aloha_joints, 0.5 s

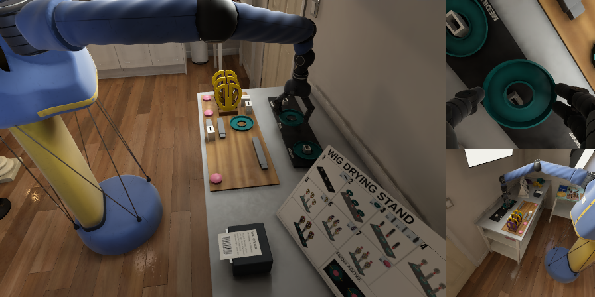R joints 97 34 -117 62 -72 16 -6, 954 -412 898, -2 1 -100, -57 82 2, 106, tips 0 -67 177, 15 61 178, -15 62 178. Torso joints 734. Base. Camera 335 -1175 1556, 25 69 -68, 93 -37 -2
[1.689, 0.592, -2.048, 1.081, -1.256, 0.286, -0.101, 0.69, 0.000, -0.067, 0.177, 0.015, 0.061, 0.178, -0.015, 0.062, 0.178, 0.734, 0.000, 0.000, 0.000]

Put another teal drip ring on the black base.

[1.646, 0.504, -2.057, 0.933, -1.240, 0.316, -0.145, 0.60, 0.000, -0.053, 0.177, 0.015, 0.049, 0.178, -0.015, 0.050, 0.178, 0.734, 0.000, 0.000, 0.000]
